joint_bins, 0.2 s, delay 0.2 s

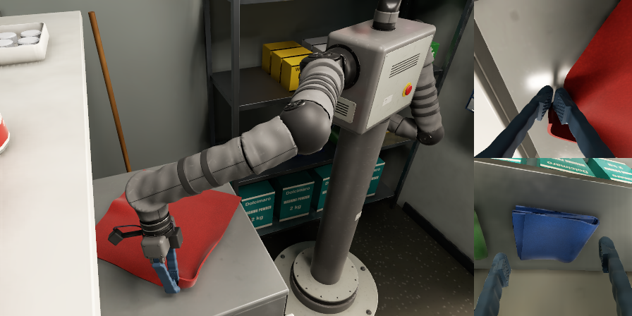R joints -32 8 -5 131 24 -84 34, 325 -241 142, 48 0 -88, 0 100 0, 124. L joints 75 127 -105 83 -115 86 -23, -39 809 331, -26 4 -97, 69 -69 -21, 2. Camera -480 994 1037, 61 -52 -60, -65 -76 0

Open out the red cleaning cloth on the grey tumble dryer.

128 128 128 128 128 128 128 255 129 119 125 104 135 123 103 0
